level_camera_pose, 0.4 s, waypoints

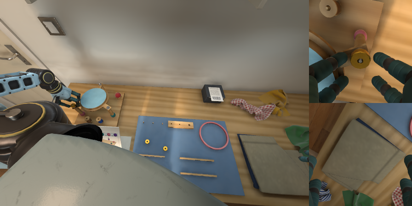R 542 423 6, 0 100 1, -52 -1 85, 112, tips 19 -66 131, 19 66 131, -19 66 131, -19 -66 131. L -468 565 367, -1 100 8, -99 0 -14, 33, tips 19 24 131, 19 -25 131, -19 -25 131, -19 24 131. Base. Head 29 57. Camera 705, 0 84 54, 100 0 0
R635606252500600501448499585112t500500500i500500500m500500500r500500500 L383641342499600508401500486033t500500500i500500500m500500500r500500500 B500500500 E500500

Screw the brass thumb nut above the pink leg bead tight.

R635606252500600500448500585112 L381642341494600507420499440032 E500499
